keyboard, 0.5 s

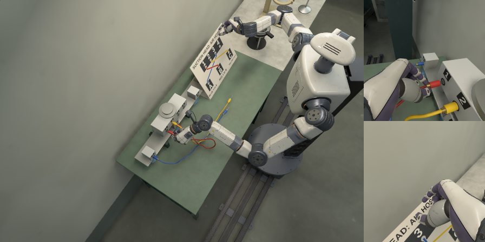R 157 1223 1215, -77 64 3, 5 0 100, 16, tips 15 25 124, 15 69 125, 6 44 74, -10 40 66, -21 39 60. L -138 1369 585, -57 73 38, 55 0 83, 0, tips 15 -37 124, 16 -56 126, 7 -44 73, -10 -40 66, -22 -39 59. Base. Camera 1549, -6 90 44, 100 7 0

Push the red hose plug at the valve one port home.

R> x1 L> a7 r2 w7 thumb 1 -12 -6 index 2 12 -7 middle 0 0 -4 ring 0 0 -3 little 0 0 -3 B 0 0 0.1
